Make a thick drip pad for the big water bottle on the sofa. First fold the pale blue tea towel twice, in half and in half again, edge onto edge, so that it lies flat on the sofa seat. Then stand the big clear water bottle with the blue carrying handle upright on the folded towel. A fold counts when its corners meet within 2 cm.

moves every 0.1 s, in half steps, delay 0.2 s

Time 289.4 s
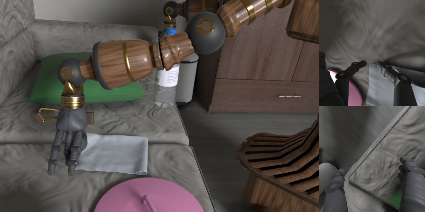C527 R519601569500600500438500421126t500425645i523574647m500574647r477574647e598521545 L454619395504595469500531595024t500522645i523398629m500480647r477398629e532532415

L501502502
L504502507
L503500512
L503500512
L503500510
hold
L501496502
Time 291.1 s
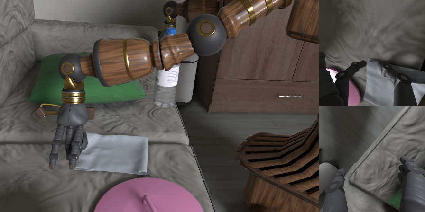C527 R519601569500600500438500421126t500425645i523574647m500574647r477574647e598521545 L454618398504595469500531595025t500522645i523398629m500480647r477398629e532534415

L500506500
L501504497
L500502496
L500502491
L501502488
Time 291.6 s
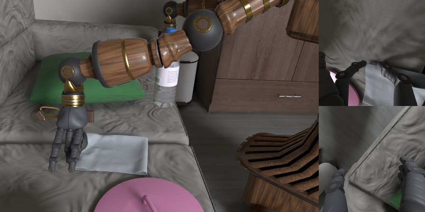C527 R519601569500600500438500421126t500425645i523574647m500574647r477574647e598521545 L453620398504595469500531595024t500522645i523398629m500480647r477398629e530532418

L501502488t500500501
L503502492
hold
hold
L501496497
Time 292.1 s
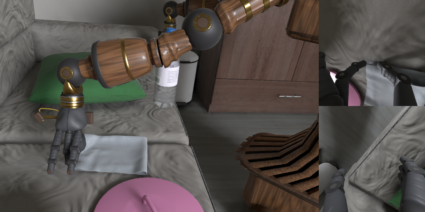C527 R519601569500600500438500421126t500425645i523574647m500574647r477574647e598521545 L453620396503595469500531595024t500522645i523398629m500480647r477398629e530531418

L501488497
L506482499
L512480501
L516486501t500500499
L517492503
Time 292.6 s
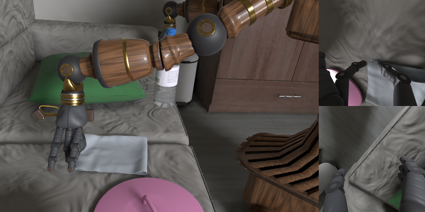C527 R519601569500600500438500421126t500425645i523574647m500574647r477574647e598521545 L454617396504595469500531595024t500522646i523398629m500480647r477398629e532533414

L515498504
L512502501
hold
hold
hold
